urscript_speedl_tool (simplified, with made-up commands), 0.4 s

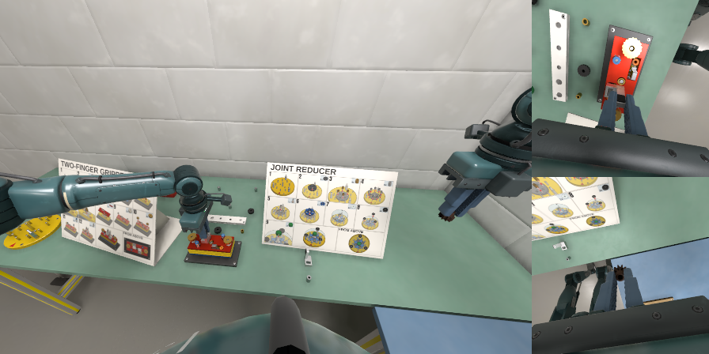R 380 273 243, 1 100 0, 100 -1 -9, 13. L -193 480 333, -1 100 -1, -9 -1 -100, 13. Base. Head 5 38. Camera 601, 0 62 79, 100 0 0

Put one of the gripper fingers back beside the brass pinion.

right: speedl(in_tool([0.000, 0.000, 0.000, 0.00, 0.00, 0.00]), a=5)
right: rq_move(255)
left: speedl(in_tool([0.001, 0.002, 0.022, 0.00, 0.00, 0.00]), a=5)
left: rq_move(255)
set_base([0.000, 0.000, 0.000])
set_head([0.00, 0.00])
